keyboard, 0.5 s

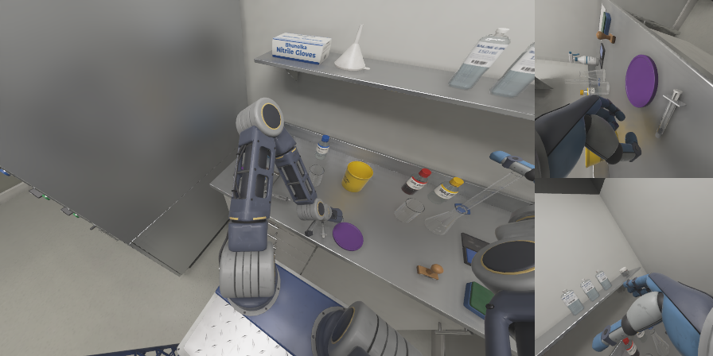R 402 179 191, 22 6 97, 97 -12 -21, 81, tips 13 -10 103, 18 89 104, 3 90 105, -11 90 102. L 263 683 368, 10 86 49, -98 0 18, 15, tips 14 -20 90, 14 -59 92, 5 -36 62, -9 -34 56. Camera 743, 0 76 65, 100 0 0

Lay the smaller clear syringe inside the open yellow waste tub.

L> a10 f19 s9
